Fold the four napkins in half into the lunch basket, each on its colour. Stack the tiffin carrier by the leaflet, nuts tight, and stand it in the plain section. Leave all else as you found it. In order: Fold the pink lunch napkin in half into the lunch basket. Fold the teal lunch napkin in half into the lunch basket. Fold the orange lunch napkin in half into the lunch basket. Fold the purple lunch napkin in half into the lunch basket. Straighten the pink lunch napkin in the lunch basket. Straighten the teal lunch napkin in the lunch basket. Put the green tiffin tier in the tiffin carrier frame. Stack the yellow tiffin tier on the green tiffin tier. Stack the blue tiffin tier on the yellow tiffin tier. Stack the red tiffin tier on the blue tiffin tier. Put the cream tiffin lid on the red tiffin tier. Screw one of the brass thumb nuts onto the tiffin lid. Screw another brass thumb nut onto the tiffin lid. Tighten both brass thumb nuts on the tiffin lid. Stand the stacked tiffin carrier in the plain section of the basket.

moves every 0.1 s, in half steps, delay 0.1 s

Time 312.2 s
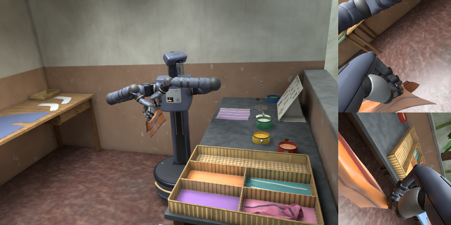C520 R450659662491591459597499475000t515535623i521542623m505544625r488547621l472549609e378642737 L462659715498600501597502474000t515467625i521453625m503453626r487453622l473451609e563618693

B501502470
B501502475
L501500498 B501502479
B501502484
R503500500 L503500500 B501502489
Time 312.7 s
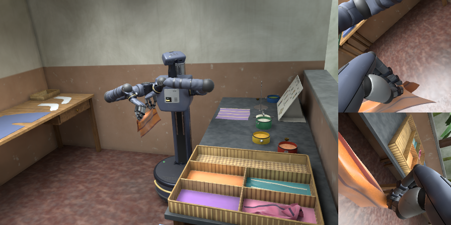C520 R436659668486591460594499465000t515535623i521542623m505544625r488547621l472549609e372642750 L453659719498600501593502463000t515467625i521453625m503453626r487453622l473451609e552618687

B501502494
B502502498
B505503500
B511503500
L500500497 B517502497
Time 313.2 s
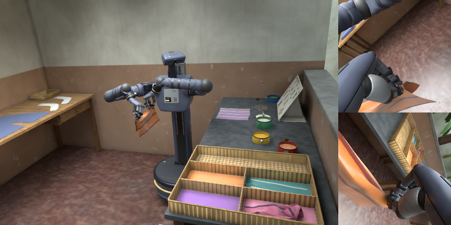C520 R434659668486591460593499463000t515535623i521542623m505544625r488547621l472549609e371642751 L452658719498600501592502462000t515467625i521453625m503453626r487453622l473451609e550619685

B522502492
B528502491
B533502489
B538501486
B543500486
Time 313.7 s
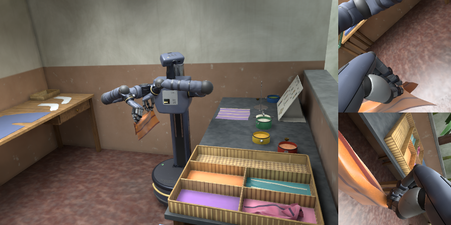C520 R433659654486591460594499465000t515535623i521542623m505544625r488547621l472549609e369642736 L450658706498600501593502464000t515467625i521453625m503453626r487453622l473451609e548618674

R498500499 B548500487
B552500489
B556499490
B560499490
B563499492
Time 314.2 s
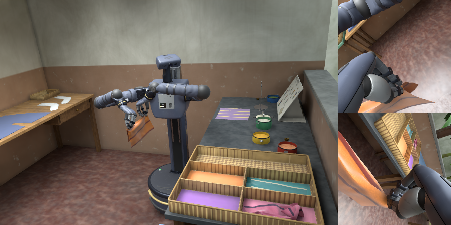C520 R424659630486591460593499464000t515535623i521542623m505544625r488547621l472549609e361642712 L441658681498600501593502463000t515467625i521453625m503453626r487453622l473451609e540619648

B566498493
B568498493
B571498495
B573498497
B574498498
